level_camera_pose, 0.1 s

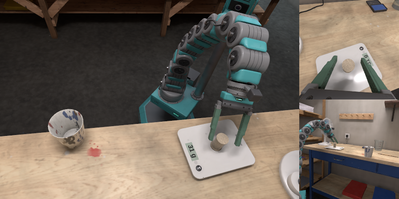R 270 507 246, -12 75 -65, -98 0 19, 68. Camera 1476, 7 80 60, 100 -9 0
R568627312488575435402500519068

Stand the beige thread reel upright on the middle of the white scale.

R568621316489577437402500518080
